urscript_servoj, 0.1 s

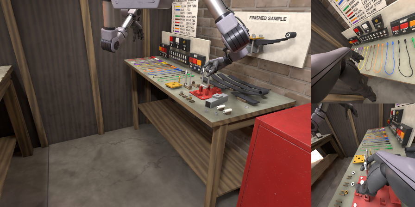R joints -19 40 106 90 -79 -28, 242 -273 995, -55 45 -71, 69 72 -7, 27, tips 14 17 123, 23 72 124, 5 45 63, -12 43 55, -28 39 51. L joints 1 9 129 7 -93 6, 440 298 1143, 0 0 -100, -100 0 0, 96, tips 15 12 123, 26 -105 124, 5 -106 125, -16 -106 122, -40 -102 103. Torso joints 758. Base. Camera -974 -543 1353, 82 40 -41, 44 -90 -1
servoj([-0.3403, 0.6921, 1.8520, 1.5786, -1.3760, -0.4805]) # right
rq_move(184) # right
set_thumb([0.014, 0.017, 0.123]) # right
set_index([0.023, 0.072, 0.124]) # right
set_middle([0.005, 0.045, 0.063]) # right
set_ring([-0.012, 0.043, 0.055]) # right
set_little([-0.028, 0.039, 0.051]) # right
servoj([0.0107, 0.1609, 2.2583, 0.1293, -1.6166, 0.1019]) # left
rq_move(0) # left
set_thumb([0.015, 0.012, 0.123]) # left
set_index([0.026, -0.105, 0.124]) # left
set_middle([0.005, -0.106, 0.125]) # left
set_ring([-0.016, -0.106, 0.122]) # left
set_little([-0.040, -0.102, 0.103]) # left
set_torso([0.758])
set_base([0.000, 0.000, 0.0000])

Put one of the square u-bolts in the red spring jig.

servoj([-0.3460, 0.6938, 1.8567, 1.5764, -1.3664, -0.4799]) # right
rq_move(224) # right
set_thumb([0.017, 0.035, 0.121]) # right
set_index([0.021, 0.054, 0.120]) # right
set_middle([0.005, 0.044, 0.063]) # right
set_ring([-0.012, 0.042, 0.056]) # right
set_little([-0.027, 0.039, 0.051]) # right
set_base([0.000, 0.000, -0.0003])
